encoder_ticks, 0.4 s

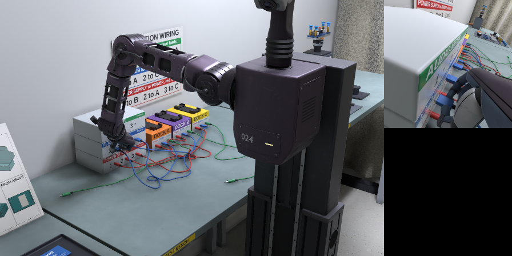R joints -9 104 -76 92 77 -44 -161, 7 -637 930, -1 -43 -90, -100 -1 2, 5, tips 14 26 91, 15 50 92, 6 38 53, -8 36 47, -18 35 43. Torso joints 773. Base. Camera 1061 561 1642, -72 -59 -37, -63 77 1
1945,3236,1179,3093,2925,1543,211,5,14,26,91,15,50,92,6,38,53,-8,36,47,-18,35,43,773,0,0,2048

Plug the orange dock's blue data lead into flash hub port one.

1949,3231,1182,3066,2953,1541,184,0,19,50,75,20,28,75,6,38,53,-8,36,48,-18,35,43,773,0,0,2048
